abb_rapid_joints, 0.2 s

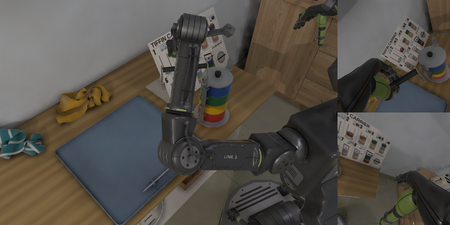R joints 144 39 -83 108 -72 102 -108, 339 -121 352, 0 0 -100, 100 0 0, 96, tips 15 -12 123, 21 106 124, 4 106 125, -13 107 122, -28 104 102. L joints -13 112 64 97 113 -97 16, 356 360 356, 1 0 -100, -97 24 -1, 10, tips 14 -34 124, 23 -59 125, 6 -60 125, -10 -43 56, -22 -42 51. Torso joints 230. Base. Camera -247 676 900, 61 -26 -75, -40 -91 -1
T_ROB_R: MoveAbsJ [143.7,38.7,-82.9,108.1,-71.8,102.4,-107.9], vmax, fine, tool0;
T_ROB_R: g_MoveTo 96.0;
T_ROB_R: Set_thumb [15.0,-12.0,123.1];
T_ROB_R: Set_index [21.1,105.7,124.2];
T_ROB_R: Set_middle [4.0,106.2,125.3];
T_ROB_R: Set_ring [-12.5,106.7,121.6];
T_ROB_R: Set_little [-28.1,104.4,102.2];
T_ROB_L: MoveAbsJ [-12.7,111.5,63.7,96.9,112.7,-96.5,16.2], vmax, fine, tool0;
T_ROB_L: g_MoveTo 10.2;
T_ROB_L: Set_thumb [13.9,-34.5,123.9];
T_ROB_L: Set_index [23.4,-59.4,124.8];
T_ROB_L: Set_middle [6.2,-59.9,125.0];
T_ROB_L: Set_ring [-10.3,-42.9,56.0];
T_ROB_L: Set_little [-21.9,-42.2,50.6];
Set_torso [230.2];
Set_base [0.0,0.0,0.0];

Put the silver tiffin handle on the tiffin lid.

T_ROB_L: MoveAbsJ [-12.5,118.7,61.9,100.9,111.2,-93.1,32.2], vmax, fine, tool0;
T_ROB_L: g_MoveTo 0.0;
T_ROB_L: Set_thumb [16.2,-60.0,113.7];
T_ROB_L: Set_index [21.4,-46.7,120.0];
T_ROB_L: Set_middle [5.0,-46.2,118.1];
T_ROB_L: Set_ring [-10.6,-42.4,55.6];
T_ROB_L: Set_little [-21.5,-42.1,50.5];
Set_base [0.0,0.1,0.0];
